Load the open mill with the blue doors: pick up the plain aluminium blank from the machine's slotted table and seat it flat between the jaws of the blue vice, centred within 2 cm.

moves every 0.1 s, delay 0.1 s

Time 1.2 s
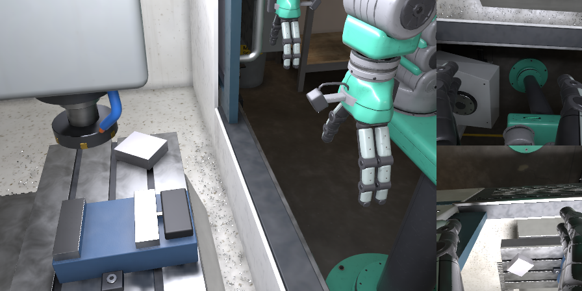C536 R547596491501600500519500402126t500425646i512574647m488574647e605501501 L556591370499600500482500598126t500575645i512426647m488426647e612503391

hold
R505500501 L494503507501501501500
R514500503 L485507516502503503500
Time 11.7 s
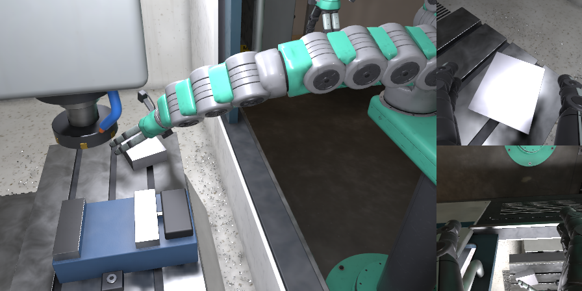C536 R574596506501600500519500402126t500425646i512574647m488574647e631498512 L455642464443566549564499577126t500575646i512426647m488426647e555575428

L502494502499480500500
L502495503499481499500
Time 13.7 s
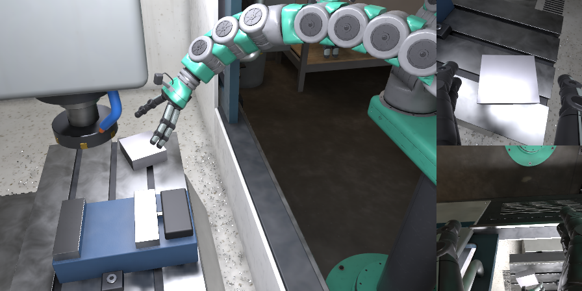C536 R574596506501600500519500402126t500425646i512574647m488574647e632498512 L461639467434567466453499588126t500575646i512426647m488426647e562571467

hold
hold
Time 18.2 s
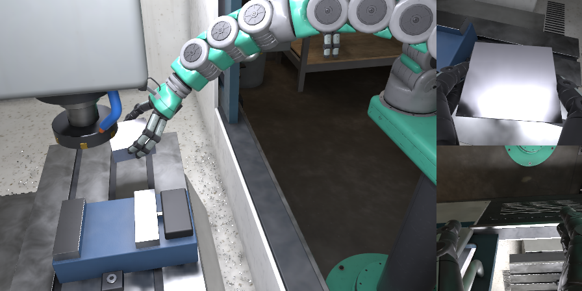C536 R574596507501600500519500402126t500425646i512574647m488574647e631498512 L456628440430566473464499593103t500563645i512444647m488443647e561556447

L498501451500504501500
L497498447500505501500
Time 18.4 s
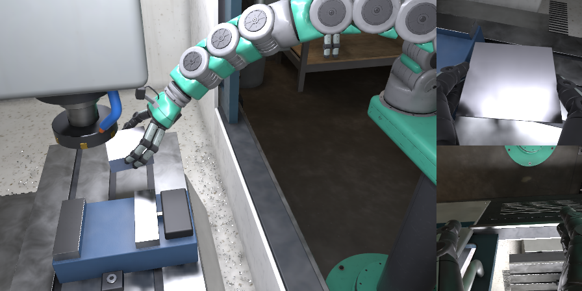C536 R574596506501600500519500402126t500425646i512574647m488574647e631498512 L456630431430566474466500594103t500563645i512444647m488443647e561556441

L499498447500505501500
L499498447500505500500
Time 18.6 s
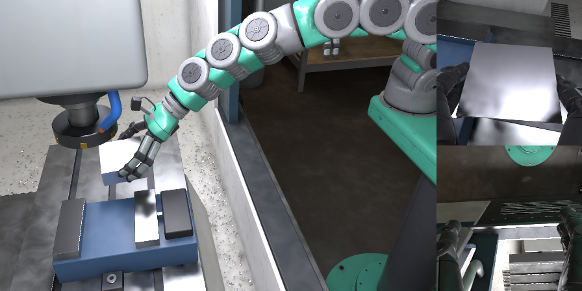C536 R574596506501600500519500402126t500425646i512574647m488574647e631498512 L455630420428565477469500595103t500563645i512444647m488443647e561554432

L498498446500505501500
L499499449500504501500
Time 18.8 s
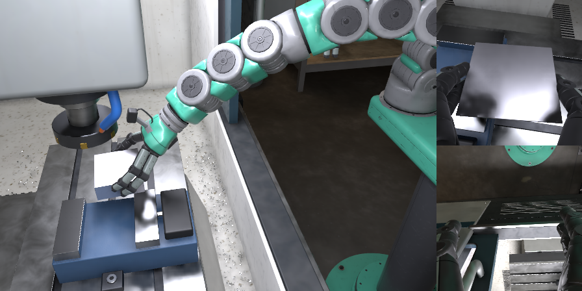C536 R574596506501600500519500402126t500425646i512574647m488574647e631498512 L454630409427565480473500596103t500563645i512444647m488443647e560553423

L500499454500504501500
L501500465500503500500
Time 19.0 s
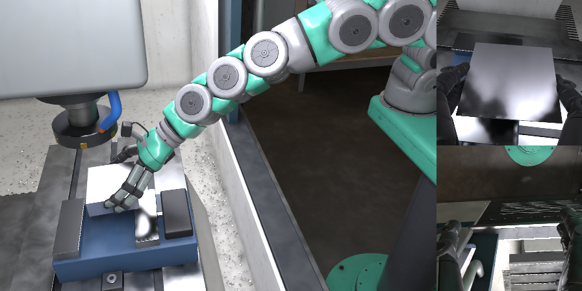C536 R574596506501600500519500402126t500425646i512574647m488574647e631498512 L454630398426564482476500597102t500563645i512444647m488443647e560553413

L502500474499502500500
L501499488
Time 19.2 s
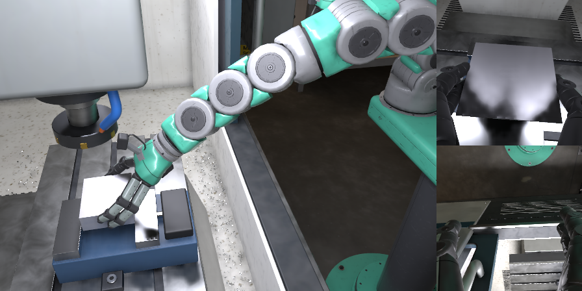C536 R574596506501600500519500402126t500425646i512574647m488574647e631498512 L454630390425564484479500598102t500563645i512444647m488443647e560553405

L501498495
hold
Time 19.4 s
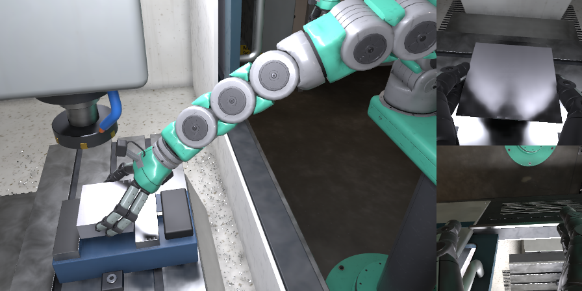C536 R574596506501600500519500402126t500425646i512574647m488574647e631498512 L454631386425564484479500598102t500563645i512444647m488443647e561553402

hold
L499501501
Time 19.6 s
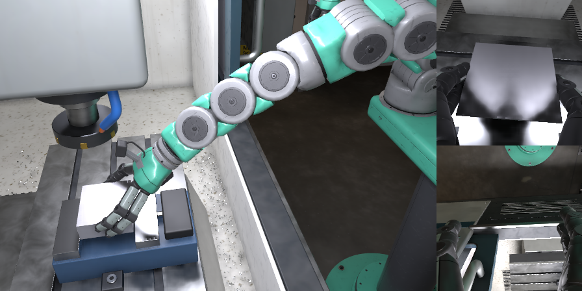C536 R574596506501600500519500402126t500425646i512574647m488574647e632498512 L454631386425564484480500598102t500563645i512444647m488443647e561553402

L498504502500499501500
L499507502
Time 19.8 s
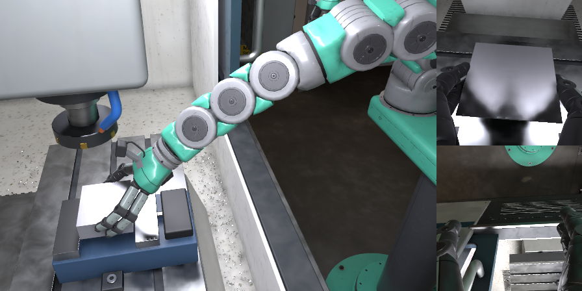C536 R574596506501600500519500402126t500425646i512574647m488574647e631498512 L454631387425564484480501598102t500563645i512444647m488443647e560554402

L501508501
L501509501
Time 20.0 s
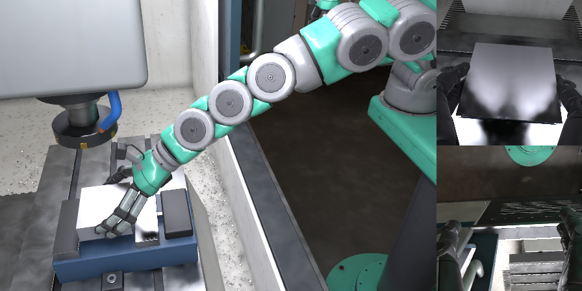C536 R574596506501600500519500402126t500425646i512574647m488574647e631498512 L453633387425564483479500598102t500563645i512444647m488443647e560555404

L500510501
L500508500
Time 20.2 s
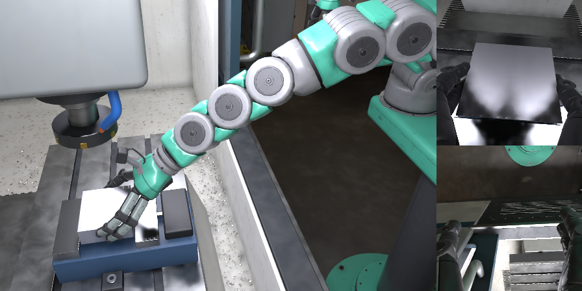C536 R574596506501600500519500402126t500425646i512574647m488574647e631498512 L453635387425564483479500598102t500563645i512444647m488443647e559556404

L501506500
L502502501
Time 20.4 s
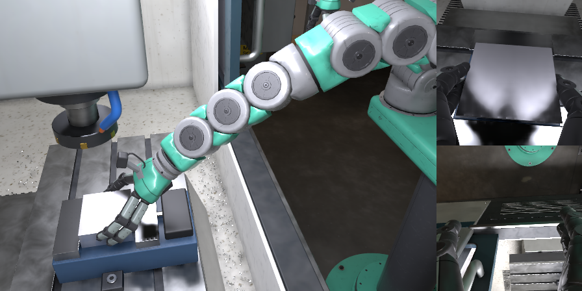C536 R574596506501600500519500402126t500425646i512574647m488574647e631498512 L453638387425564483479500598102t500563645i512444647m488443647e558558404

L502501500
hold
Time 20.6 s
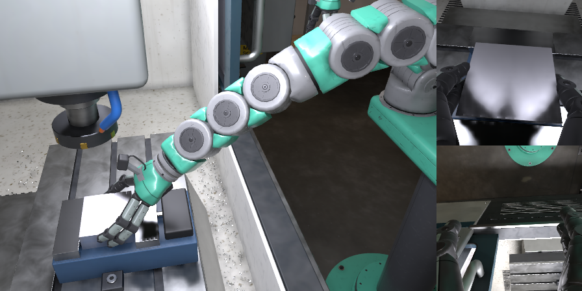C536 R574596506501600500519500402126t500425646i512574647m488574647e631498512 L453639387425563483479501598103t500563645i512444647m488443647e558559405

hold
L500501500t500480502i500518501m500519501
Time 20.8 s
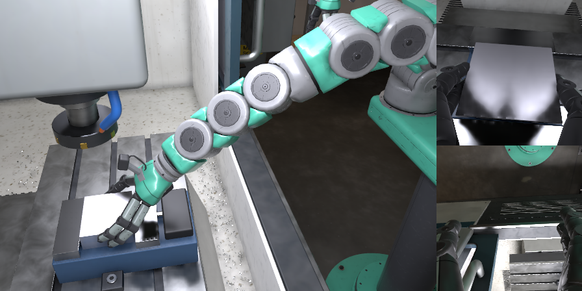C536 R574596506501600500519500402126t500425646i512574647m488574647e631498512 L453639387425563483479501598105t500565645i512443647m488442647e558559405

Lt500493502i500506501m500506501
Lt500501500i500499500m500499500
Lt500501500i500499500m500499500
Lt500501500i500498500m500498500
L500501500t500502500i500498500m500498500
Lt500504500i500493500m500493500
Lt500508500i500489500m500489500
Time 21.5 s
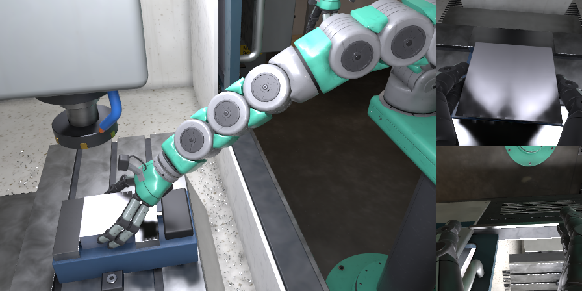C536 R574596506501600500519500402126t500425646i512574647m488574647e631498512 L453639387425563483479500598109t500566645i512441647m488441647e558559404

Lt500507501i500491501m500491501
Li500492500m500492500
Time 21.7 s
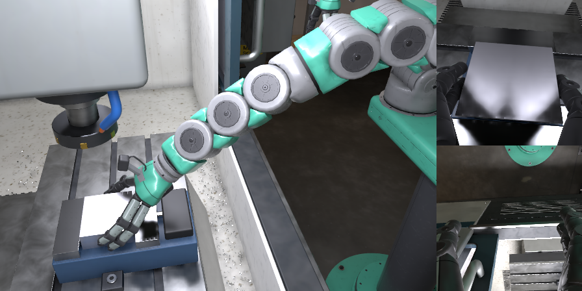C536 R574596506501600500519500402126t500425646i512574647m488574647e631498512 L453639387425564483479500598118t500570645i512436647m488435647e558559404

Lt500502500i500495500m500495500
hold
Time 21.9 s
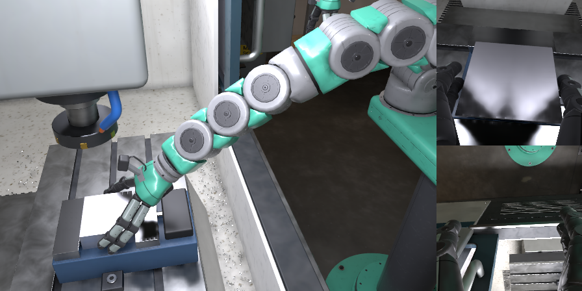C536 R574596506501600500519500402126t500425646i512574647m488574647e631498512 L453639387425564483479500598126t500575645i512430647m488429647e558559404

Li500498500
hold
hold
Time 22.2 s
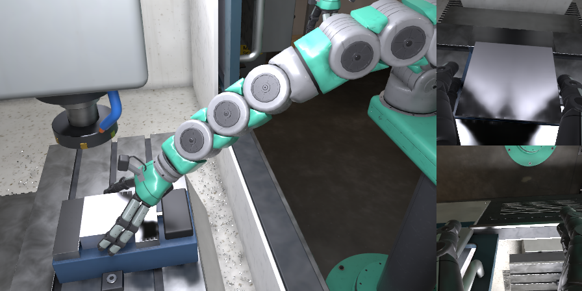C536 R574596506501600500519500402126t500425646i512574647m488574647e631498512 L453639387425564483479500598126t500575645i512426647m488426647e558559404

L507493501
L515486503
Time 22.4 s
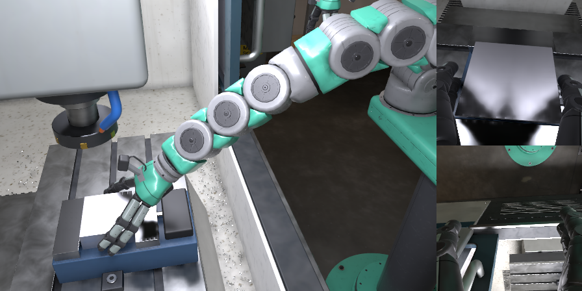C536 R574596506501600500519500402126t500425646i512574647m488574647e631498512 L453639387425564483479500598126t500575645i512426647m488426647e558559404

L523477504
L529474506
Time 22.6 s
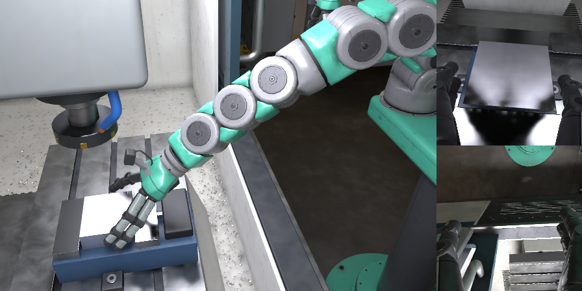C536 R574596506501600500519500402126t500425646i512574647m488574647e631498512 L457635388424563483478500598126t500575645i512426647m488426647e561556406

L537473507
L541474508
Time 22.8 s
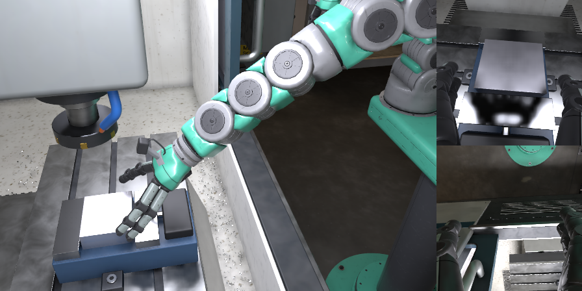C536 R574596506501600500519500402126t500425646i512574647m488574647e631498512 L464629389424563483478500598126t500575645i512426647m488426647e566549408

L544478507
L541481508
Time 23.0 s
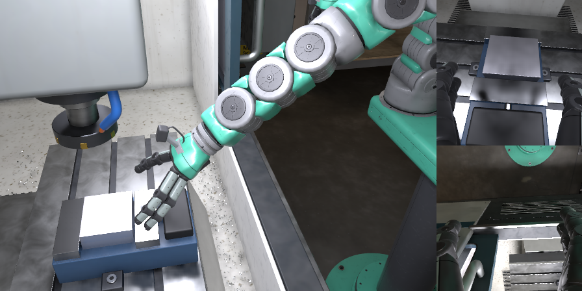C536 R574596506501600500519500402126t500425646i512574647m488574647e631498512 L473624391424563483478501598126t500575645i512426647m488426647e573543411

L533485507
L526490507
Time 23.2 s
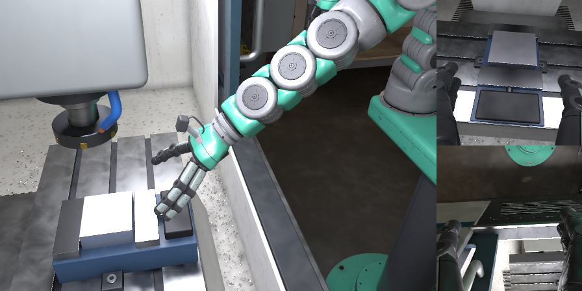C536 R574596506501600500519500402126t500425646i512574647m488574647e631498512 L481620392424562483479500598126t500575645i512426647m488426647e581537415

L514494505
hold
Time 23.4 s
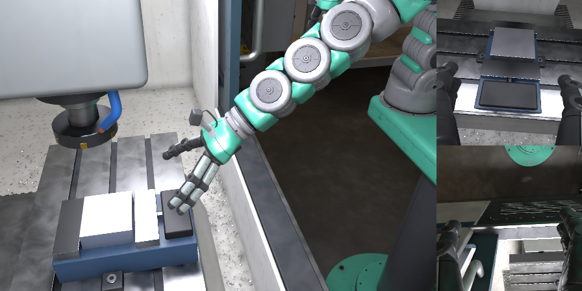C536 R574596506501600500519500402126t500425646i512574647m488574647e631498512 L486618393424563483479500598126t500575645i512426647m488426647e585534417

hold
hold
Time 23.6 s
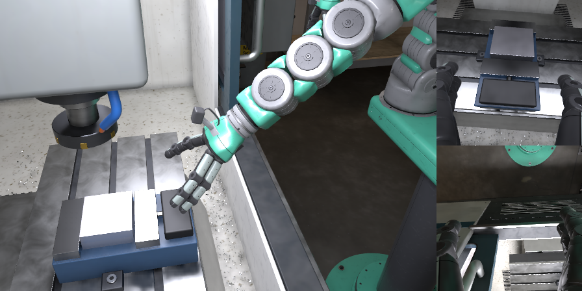C536 R574596506501600500519500402126t500425646i512574647m488574647e631498512 L486618393424563483479500598126t500575645i512426647m488426647e586533417

hold
hold
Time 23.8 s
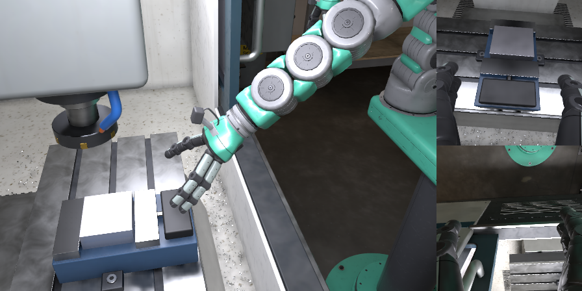C536 R574596506501600500519500402126t500425646i512574647m488574647e631498512 L486618394424563483479500598126t500575645i512426647m488426647e586533416

hold
hold
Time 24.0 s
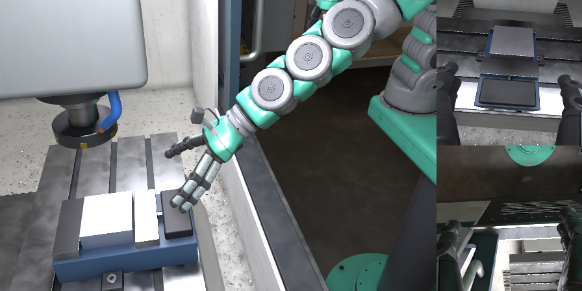C536 R574596506501600500519500402126t500425646i512574647m488574647e631498512 L486618394425563483479500598126t500575645i512426647m488426647e586533416

hold
hold
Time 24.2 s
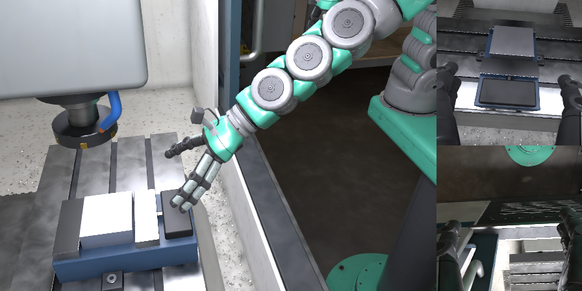C536 R574596506501600500519500402126t500425646i512574647m488574647e631498512 L486618394425564483479500598126t500575645i512426647m488426647e586533416

hold
hold
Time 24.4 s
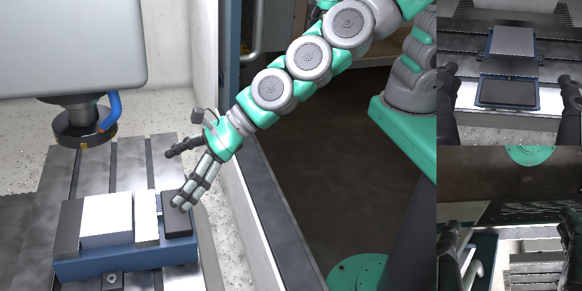C536 R574596506501600500519500402126t500425646i512574647m488574647e631498512 L486618394425564483479500598126t500575645i512426647m488426647e586533416

done
